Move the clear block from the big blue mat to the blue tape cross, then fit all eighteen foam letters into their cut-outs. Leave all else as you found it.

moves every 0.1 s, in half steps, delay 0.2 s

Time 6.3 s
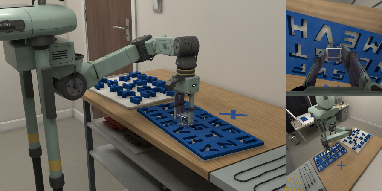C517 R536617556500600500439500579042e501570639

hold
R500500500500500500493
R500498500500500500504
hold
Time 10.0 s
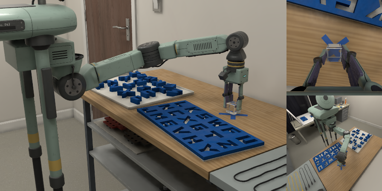C517 R587619592500600500439500579039e507576630

R500504500
R500504500
hold
R500500500500500500515
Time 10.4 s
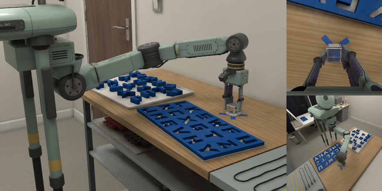C517 R587621591500600500439500579039e507577631

R500500500
hold
hold
hold
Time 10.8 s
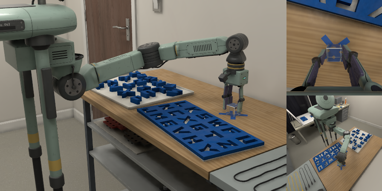C517 R587621591500600500439500579045e507577631

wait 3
R500490500
R500478500
R500468500
R500464500
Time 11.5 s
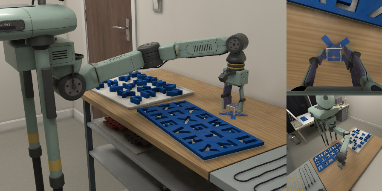C517 R587620591500600500439500579054e507577631

R497462503
R492462508500500500508
R480454524
R468450542
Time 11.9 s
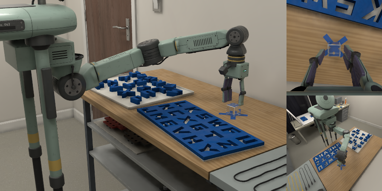C517 R587613592500600500439500579054e507573629

R448458566
R432474583
R423486596500498502500
R423494596500498502500
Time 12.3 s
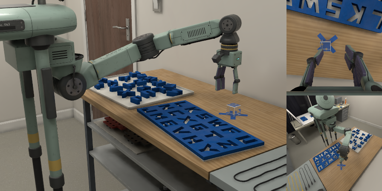C517 R580603600500600500439500579062e501568637

R421500597e412486581
R421502597e406484573
R421502599500498502500
R423502598
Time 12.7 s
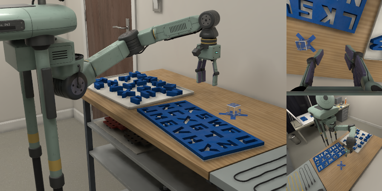C517 R566601618501600500438501579062e484567657

R423502596
R424502594
R435506580500498502500e418488529
R449512564e431480517
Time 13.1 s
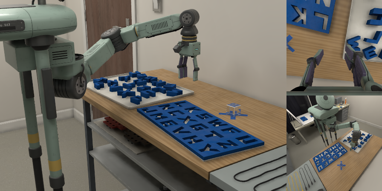C517 R547602641501600500438501578062e465567670

R469512540
R483514523
R494508509
hold
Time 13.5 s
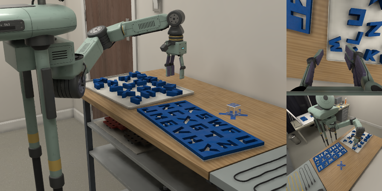C517 R536604655500600500437501578062e450565675

hold
hold
R492496508500492500500
R484490519500482500500
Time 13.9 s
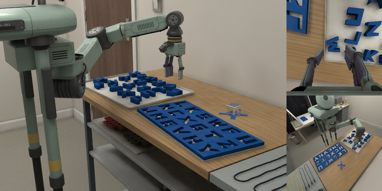C517 R535605656500600500437500578062e449566675

R469488536500470500500
R458492550500458500500
R444496565500446500500
R436496576500438500500
